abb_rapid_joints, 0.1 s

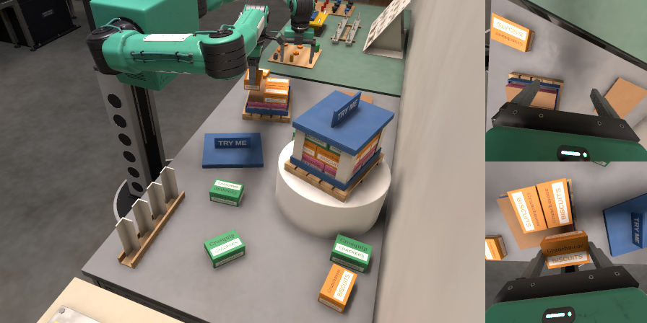R joints 101 10 -93 112 -80 85 -91, 406 68 167, 0 -1 -100, 23 -97 1, 84. L joints 98 63 -96 119 93 -89 -20, 498 303 142, 1 -1 -100, 97 24 0, 103. Torso joints 591. Base. Camera 813 -1029 778, -29 70 -66, 92 38 0
T_ROB_R: MoveAbsJ [101.3,9.6,-93.2,112.5,-80.1,85.1,-91.2], vmax, fine, tool0;
T_ROB_R: g_MoveTo 84.4;
T_ROB_L: MoveAbsJ [97.6,62.9,-95.5,118.9,93.3,-88.9,-20.2], vmax, fine, tool0;
T_ROB_L: g_MoveTo 103.2;
Set_torso [591.1];
Set_base [0.0,0.0,0.0];

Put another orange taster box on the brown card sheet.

T_ROB_R: MoveAbsJ [100.8,6.9,-93.0,109.8,-80.3,84.9,-91.5], vmax, fine, tool0;
T_ROB_R: g_MoveTo 76.7;
T_ROB_L: MoveAbsJ [97.6,62.8,-95.5,118.9,93.3,-88.9,-20.1], vmax, fine, tool0;
Set_base [0.1,0.0,0.0];
